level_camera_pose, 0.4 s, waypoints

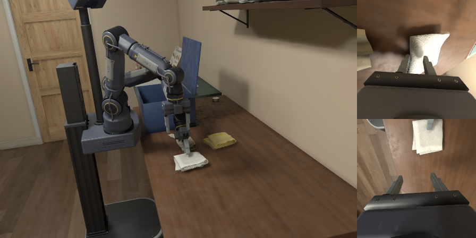R -40 480 1244, 0 100 0, 98 0 22, 75. L -11 679 1413, 13 81 -57, 17 -59 -79, 36. Base. Camera 711, -3 33 94, 100 8 0
R490620561500600500598500522075 L497670603513581443517441421036 B500500500

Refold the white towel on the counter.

R490620561500600500597500522075 L497671603512582443517442420030 B500501500
